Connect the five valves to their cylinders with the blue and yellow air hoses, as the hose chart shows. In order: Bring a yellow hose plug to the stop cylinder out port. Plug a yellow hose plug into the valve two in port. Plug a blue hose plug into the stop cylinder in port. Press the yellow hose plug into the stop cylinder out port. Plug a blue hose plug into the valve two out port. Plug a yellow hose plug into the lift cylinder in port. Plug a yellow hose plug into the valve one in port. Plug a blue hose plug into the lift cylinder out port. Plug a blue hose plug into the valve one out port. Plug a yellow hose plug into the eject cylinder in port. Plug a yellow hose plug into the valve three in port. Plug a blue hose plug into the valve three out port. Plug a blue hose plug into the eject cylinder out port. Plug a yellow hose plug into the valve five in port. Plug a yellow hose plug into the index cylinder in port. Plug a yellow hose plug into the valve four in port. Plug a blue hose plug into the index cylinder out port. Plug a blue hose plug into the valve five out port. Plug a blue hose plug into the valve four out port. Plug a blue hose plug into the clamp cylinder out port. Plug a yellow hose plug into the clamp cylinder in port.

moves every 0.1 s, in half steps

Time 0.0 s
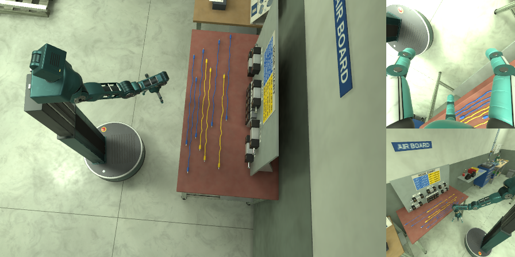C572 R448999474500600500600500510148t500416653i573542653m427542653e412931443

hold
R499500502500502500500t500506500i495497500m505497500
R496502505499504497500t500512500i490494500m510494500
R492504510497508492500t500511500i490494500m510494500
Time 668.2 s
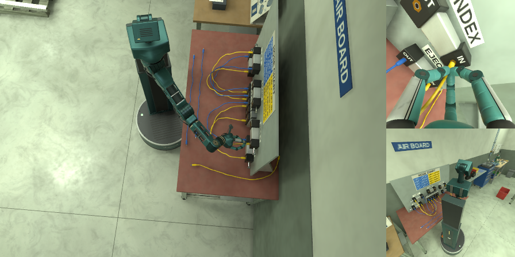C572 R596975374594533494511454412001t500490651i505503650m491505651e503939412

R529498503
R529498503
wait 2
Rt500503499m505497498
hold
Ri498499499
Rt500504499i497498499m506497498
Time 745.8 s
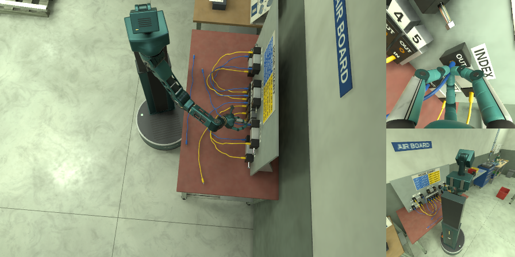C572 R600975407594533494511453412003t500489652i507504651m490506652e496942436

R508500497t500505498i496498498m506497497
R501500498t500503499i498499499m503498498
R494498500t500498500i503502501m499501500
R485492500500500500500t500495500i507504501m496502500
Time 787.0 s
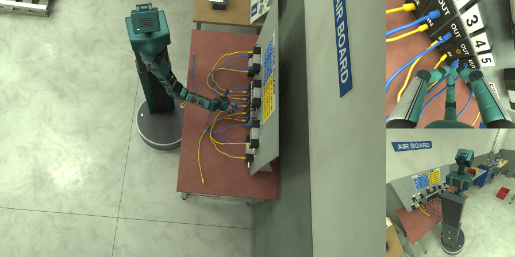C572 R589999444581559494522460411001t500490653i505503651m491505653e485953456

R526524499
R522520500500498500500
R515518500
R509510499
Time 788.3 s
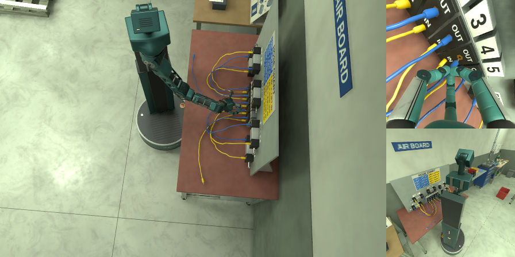C572 R597999444579561497527461412001t500490653i505503651m491505653e496947453

R509500499500498500500
R506498500
R506500500
R506502500
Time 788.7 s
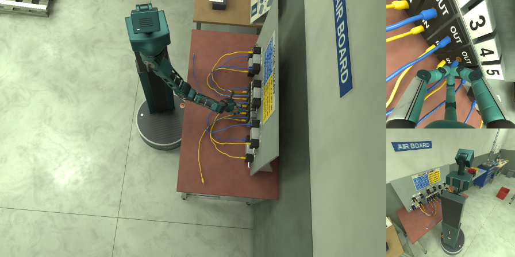C572 R599999444579561497527461412001t500490653i505503651m491505653e498946452

R507500498
R509498499
R509498499
R509500499
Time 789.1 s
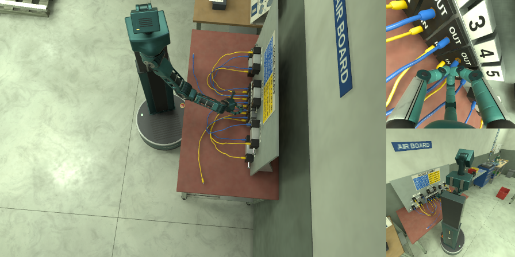C572 R600999444579561498527461412001t500490653i505503651m491505653e499945452

R510500497
hold
R507500498
hold
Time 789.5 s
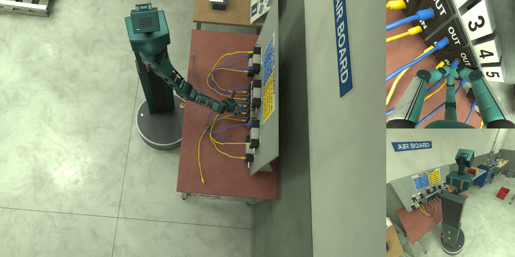C572 R600999444579561498527461412001t500490653i505503651m491505653e500945452

hold
hold
hold
R502500501500500500500
hold
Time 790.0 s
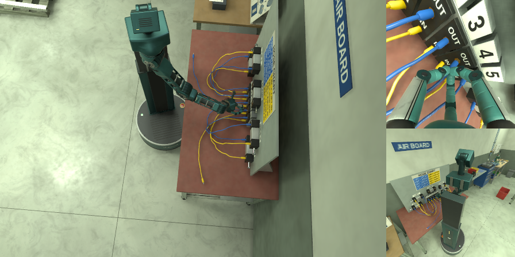C572 R600999444579561498527461412001t500490653i505503651m491505653e500945452

R503502499
hold
R503500499t500507497i496498498m509495495
R504498500t500502498i500500499m504498497
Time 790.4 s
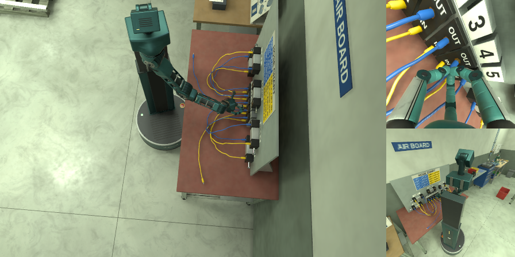C572 R600999444579561498528461412001t500490653i505503651m491505653e500945452

Rt500496499i507504501m498501498
Rt500493500i510506502m495503499
Rt500492500m494503499
R502500501i505503501
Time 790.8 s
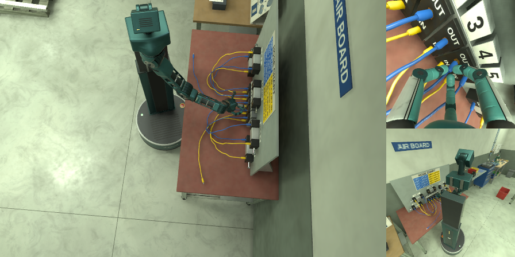C572 R601999444579561498527461412011t500486652i512507652m488507652e500945451

Rt500498500m498501500
hold
R497500501t500501500
R496500500
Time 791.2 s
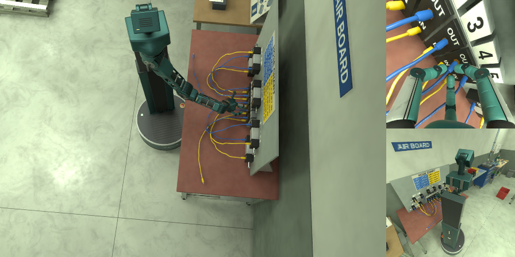C572 R601999444579561498527461412018t500482653i515509652m485509652e500945452

R496502500500500496500
R496504500498502488500
R496506500498504482500
R496504500500502478500
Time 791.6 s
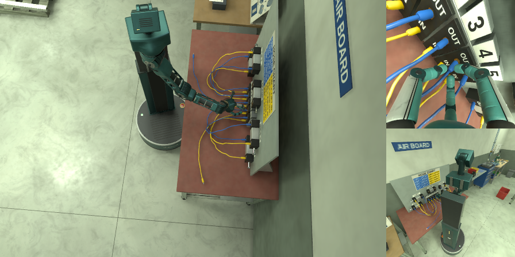C572 R600999444583555496523458412018t500483652i515509652m485509652e497947453

R496504499498502478500
R498506499498502478500
R497506501500502478500
R498506499500504478500
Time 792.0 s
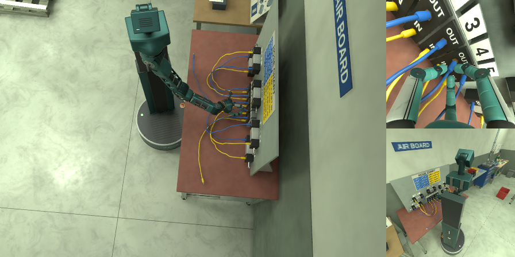C572 R600999444591541495515455412018t500483652i515509652m485509652e494948453

R498504499499504480500
R498502499
hold
hold
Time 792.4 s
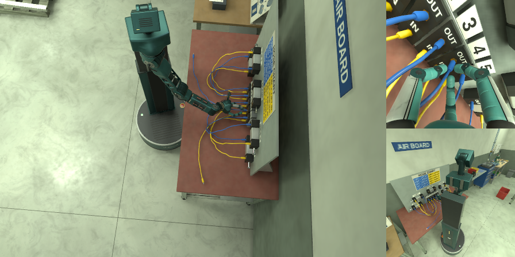C572 R600999444594533493510453412018t500483652i515509652m485509652e493949453

Rt500504500i496498500m503498500
Rt500505500
Rt500505500i496498500m504498500
Rt500501499i498499499m501499499
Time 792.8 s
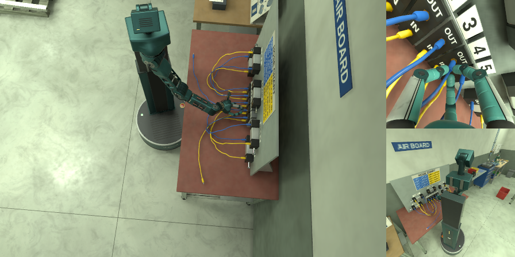C572 R600999444594533493510453412010t500487653i511507652m488507652e493949453

Rt500509496i489494494m510494495
Rt500502500i499499500m502499500
Rt500507497i492495496m508495496
Rt500516491i485491490m518489488
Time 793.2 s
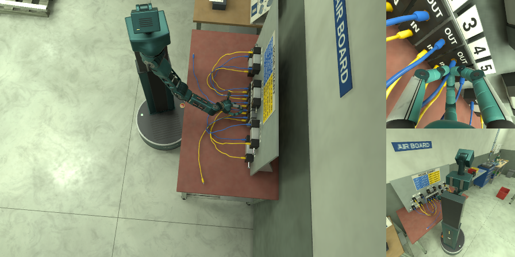C572 R600999444594533493510453412003t500489652i505503650m490506651e493949453

Rt500520488i480488484m523487483
Rt500516491i486492490m518490488
Rt500511495i492495495m512493493
Rt500506497i497498498m507496496
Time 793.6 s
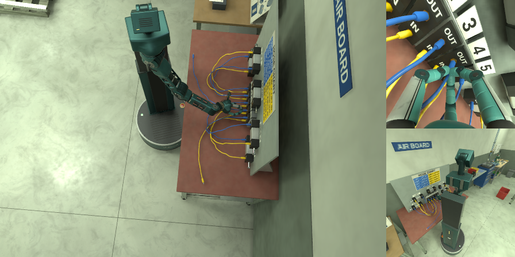C572 R600999444594533493510453412000t500489652i504502649m491505651e493949453

Rt500504498i499500500m504498498
Rt500505498
hold
hold
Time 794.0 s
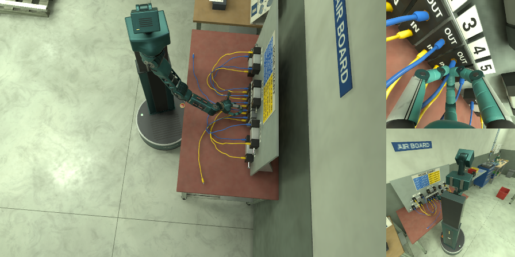C572 R600999444594533493510453412002t500489652i505503649m491505651e493949453

hold
R505500498
R510500497
R513500499
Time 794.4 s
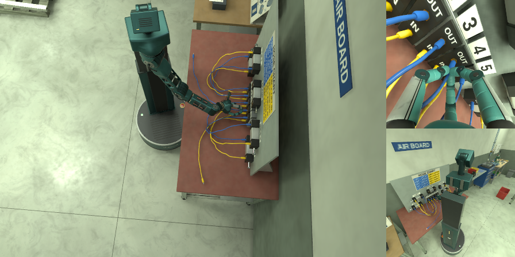C572 R600999444594533493510454412002t500489652i505503649m491505651e493949453

R518498498
R520498497
R520498497
R520498497
